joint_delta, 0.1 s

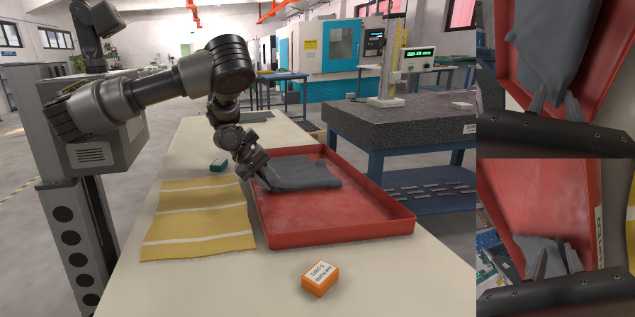R joints 107 10 -126 119 -65 -39 109, 560 -134 44, 64 -1 -77, -77 2 -64, 34. L joints 105 6 -122 115 -67 -37 -73, 564 90 44, 64 -2 -77, -77 2 -64, 34. Torso joints 643. Base. Camera 389 -951 444, 8 93 -35, 99 -11 -7

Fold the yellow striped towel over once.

R521491506534474510545500 L520494507534474510544500 B500500500
